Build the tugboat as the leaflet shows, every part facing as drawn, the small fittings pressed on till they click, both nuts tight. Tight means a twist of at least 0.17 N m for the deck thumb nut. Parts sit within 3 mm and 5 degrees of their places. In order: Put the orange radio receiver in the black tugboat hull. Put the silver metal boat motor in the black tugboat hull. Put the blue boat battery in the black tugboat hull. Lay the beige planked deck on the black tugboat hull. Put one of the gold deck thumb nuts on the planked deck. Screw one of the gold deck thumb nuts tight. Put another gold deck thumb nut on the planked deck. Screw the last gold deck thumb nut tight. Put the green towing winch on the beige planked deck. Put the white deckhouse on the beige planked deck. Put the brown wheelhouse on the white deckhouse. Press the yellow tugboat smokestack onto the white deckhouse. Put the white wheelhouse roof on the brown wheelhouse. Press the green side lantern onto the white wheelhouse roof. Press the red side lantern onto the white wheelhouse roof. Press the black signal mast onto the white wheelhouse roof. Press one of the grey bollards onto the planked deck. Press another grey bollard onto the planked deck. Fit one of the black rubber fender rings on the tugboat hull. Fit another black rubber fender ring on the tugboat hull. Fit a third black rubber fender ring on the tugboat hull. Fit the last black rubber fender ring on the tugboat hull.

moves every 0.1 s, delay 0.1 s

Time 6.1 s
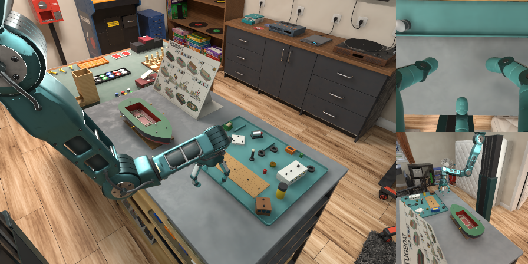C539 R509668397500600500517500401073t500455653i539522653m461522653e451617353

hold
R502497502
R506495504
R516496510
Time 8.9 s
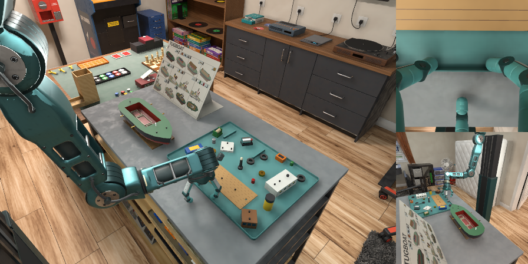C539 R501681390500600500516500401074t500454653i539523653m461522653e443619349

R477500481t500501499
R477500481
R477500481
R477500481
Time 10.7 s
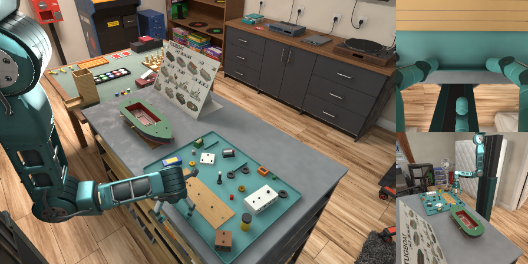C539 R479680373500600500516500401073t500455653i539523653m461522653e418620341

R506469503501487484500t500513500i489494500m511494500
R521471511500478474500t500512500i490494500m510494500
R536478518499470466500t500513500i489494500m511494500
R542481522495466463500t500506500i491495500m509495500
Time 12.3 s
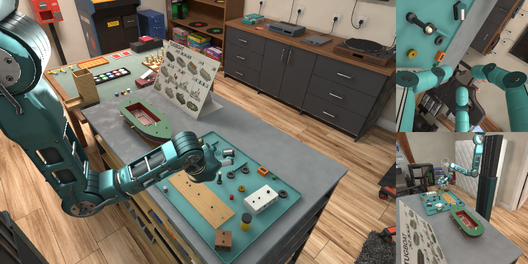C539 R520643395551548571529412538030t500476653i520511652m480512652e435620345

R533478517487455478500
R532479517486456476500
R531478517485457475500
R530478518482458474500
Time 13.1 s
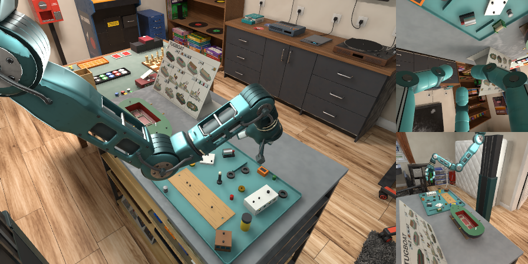C539 R545625409493574567418457538030t500476653i520512652m480512652e478603359

R528478519469465478500
R526480519469468482500
R523482517470472486500
R516489511476479490500
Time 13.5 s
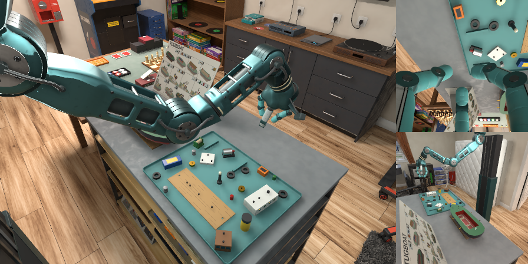C539 R559616416494598520400495496030t500476653i520512652m480512652e491582377

R508497506485487494500
R502502502493494497500
R500501500498498499500
R500500499
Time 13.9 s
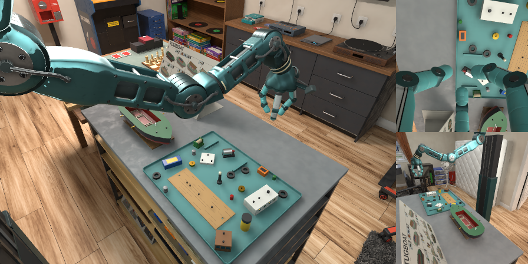C539 R562615418500600500402500480030t500476653i520512652m480512652e491577382

hold
hold
R500503500
R500507500e500507500
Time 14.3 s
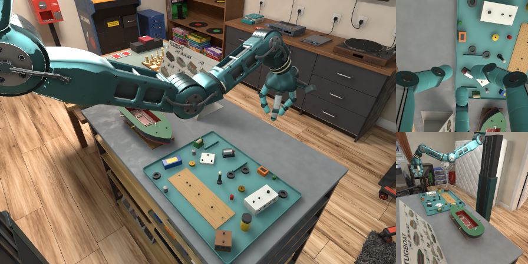C539 R562615418500600500402500479030t500476653i520512652m480512652e491578382

R500513500e500513500
R500518500e500519501
R500521500e500521500
R500526500e499523500
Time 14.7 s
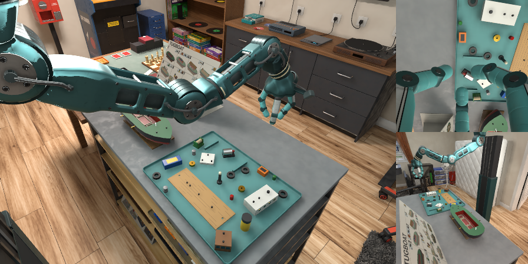C539 R562620418500600500402500479030t500476653i520512652m480512652e491582382

R500525500e499522500
R499523500e499522500
R500521500e500521500
R500521500e500521500
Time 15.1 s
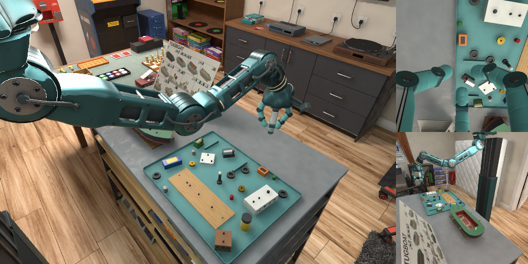C539 R562630418500600500402500479030t500476653i520512652m480512652e491591381

R500520500e500521500
R500520500e500521500
R500522500e500522500
R500523500e500523500
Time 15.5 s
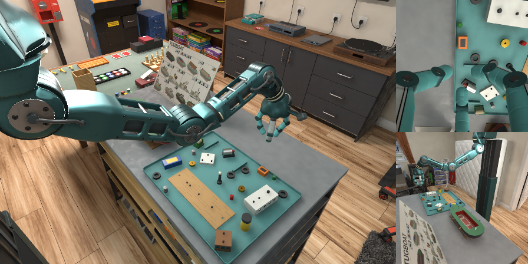C539 R562640418500600500402500479030t500476653i520512652m480512652e491603381

R500523500e500523500
R500521500e500522500
R500521500e500522500
R500522500e500522500
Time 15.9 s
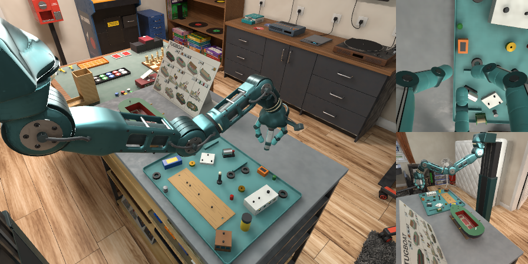C539 R562648418500600500402500479030t500476653i520512652m480512652e491610381

R500523500e500522500
R500521500e500522500
R500522500e500523500
R500523500e500523500
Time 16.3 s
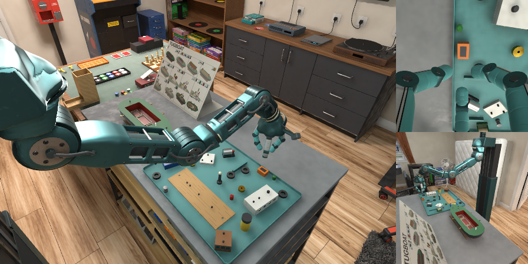C539 R562658418500600500402500479030t500476653i520512652m480512652e491619381

R499523500e499523500
R499521500e500521500
R500518500e500520500
R500514500e501518501
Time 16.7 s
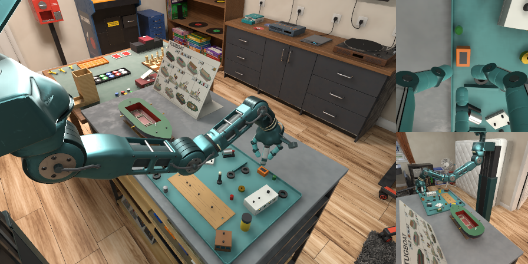C539 R562667418500600500402500479030t500476653i520512652m480512652e491628381

R500509500e501513501
hold
hold
hold
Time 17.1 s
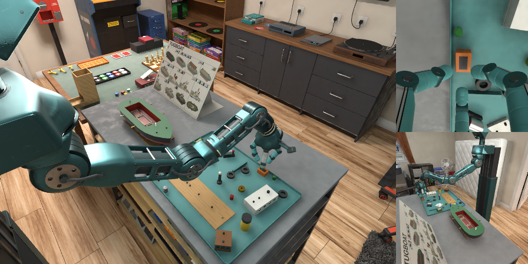C539 R562671418500600500402500479030t500476653i520512652m480512652e491634382

hold
hold
R500507498500501500500
R500513497
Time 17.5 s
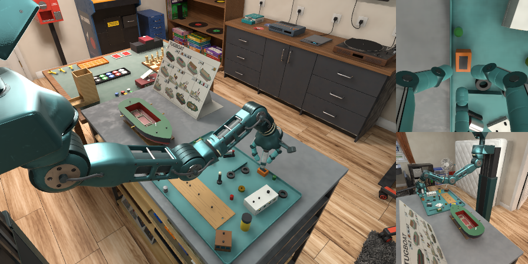C539 R562671418500600500402500480030t500476653i520512652m480512652e491634382

R500516497500501500500
R500515499
R500510500
R500504500
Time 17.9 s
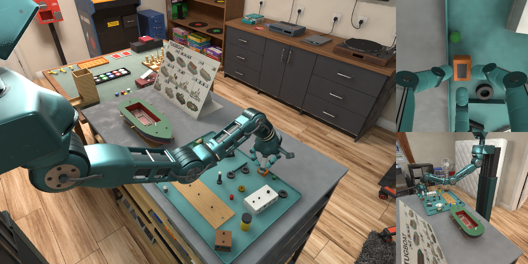C539 R562677417500600500402500481030t500476653i520512652m480512652e490636381

hold
Rt500503500i498499500m502499500
Rt500505500i496498500m504498500
Rt500505500
Rt500505500i496498500m504498500
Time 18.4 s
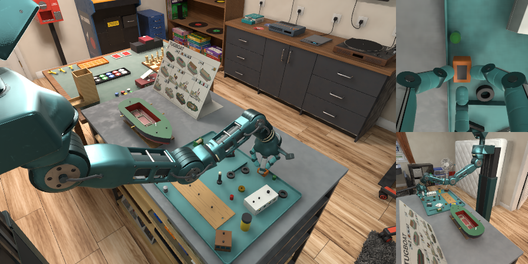C539 R562677417500600500402500481025t500480653i518510652m482511652e490636381

Rt500501500i499499500m501499500
Rt500506497i493496497m506496497
Rt500508496i490494495m509495495
Rt500508496i489494494m509495495
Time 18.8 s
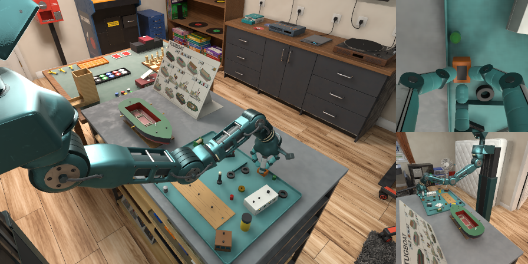C539 R562677417500600500402500481018t500483652i516509652m486508651e490636381

Rt500509496i488493494m507496496
Rt500507497i490494495m504498498
Rt500505498i492496497m499501502
R500499500t500506498i492496496m498501502
R500493500
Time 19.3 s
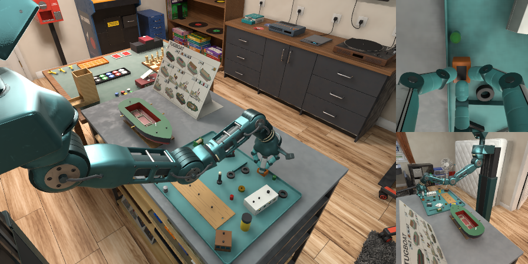C539 R562677417500600500402500481013t500483652i516509652m493504648e490636381

R500483500i492495496
R500466500t500507497
R498452501
R489446506499501500500t500508496i491495495m501499499
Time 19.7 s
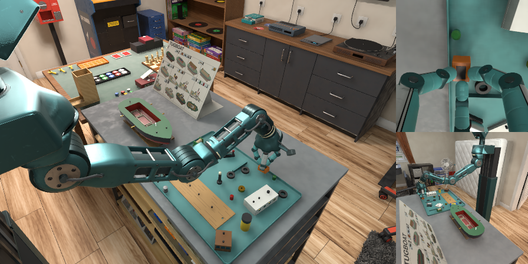C539 R562670417500600500402500481014t500482653i516509652m491505649e491634381

R476450513i490494495m502499499
R460468522500501500500t500509496i488493494m503498498
R448487529t500511495i487493493m504498497
R442498532
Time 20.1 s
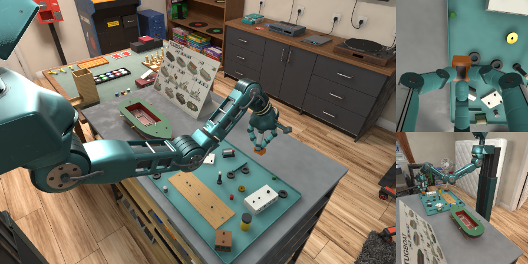C539 R553651422501600500402501482012t500482652i516509652m493504648e490630387

R441500532
R441502531499501501500
R441502531
R442501532
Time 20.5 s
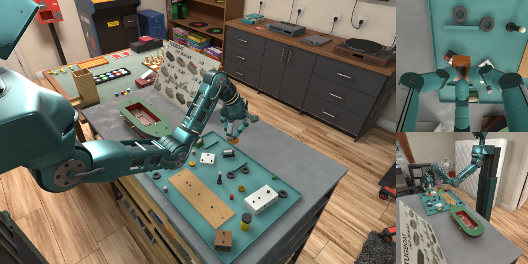C539 R529650435501600500402501483010t500482652i516509652m496502646e477636396

R442501532
R442500531500501500500
R442500531
R442500531
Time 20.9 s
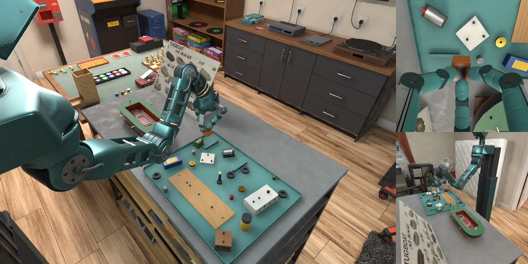C539 R502650450501600500401501484010t500482652i516509652m496502646e460639407

R443501531500500500500
R443500531501499499500
R442500531502499499500
R442500531502499499500
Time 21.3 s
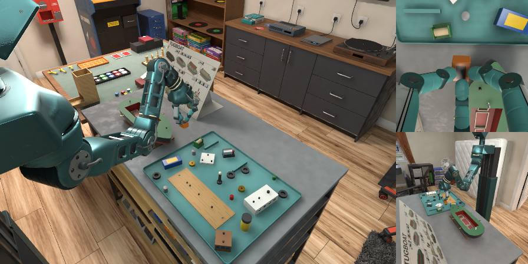C539 R479651464502600501401503483010t500482652i516509652m496502646e445637413

R443500530501500500500
R443501530499501502500
R446506530498503503500
R461523522
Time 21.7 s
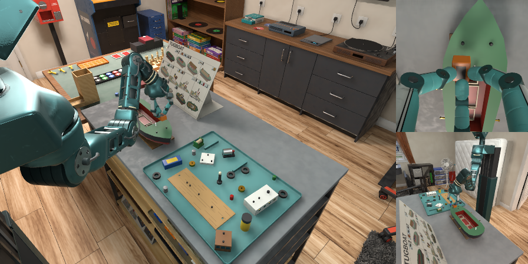C539 R458651475502600501401502484010t500482652i516509652m496502646e434632418

R478537512
R492537504500500500500
R498525501
R501512500
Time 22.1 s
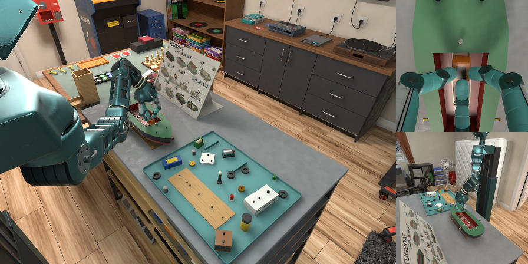C539 R446663481501600499401501486010t500482652i516509652m496502646e428631419

hold
hold
hold
hold
R500500499502500501500
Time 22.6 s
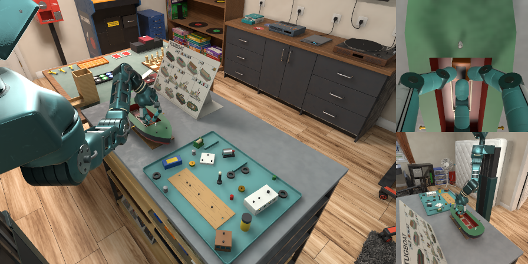C539 R446666481501600499401501486010t500482652i516509652m496502646e428633418

R500500499505499503500
R500500500507498504500
R501501500507498505500
R501503499504498503500
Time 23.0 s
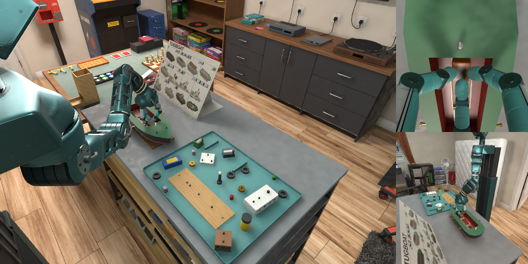C539 R446666482498600505401499484010t500482652i516509652m496502646e429636416

R500506499
R499505500
hold
hold
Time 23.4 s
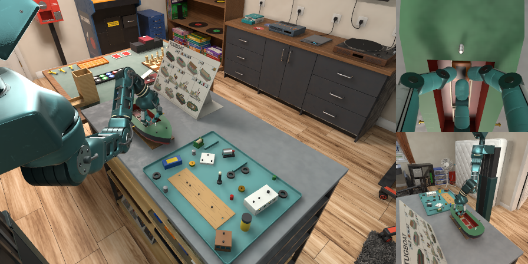C539 R446668481495599509402497482010t500482652i516509652m496502646e430639414

hold
Rt500510495i488493493m499501501
R500500500t500505498i494496497m494504504
Rt500499499i500500499m488507506
Rt500497500i503502500m487507506
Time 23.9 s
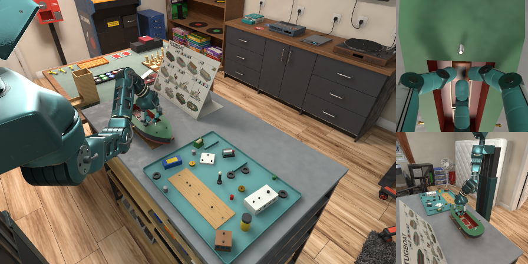C539 R446668482495599509402497483014t500482652i516509652m491505649e430639414

Rt500496500
hold
R500497500t500499500i502501501
R500492500i502501501
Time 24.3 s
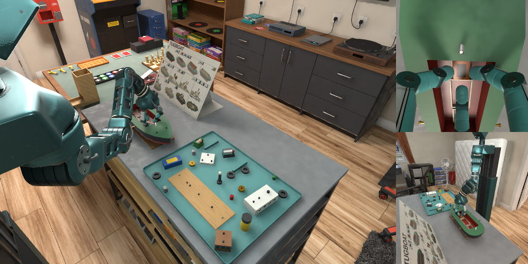C539 R446668482495599509402497483025t500478652i517510652m482510652e430639414

R500487500
R500485500
R500488500i499500500
hold
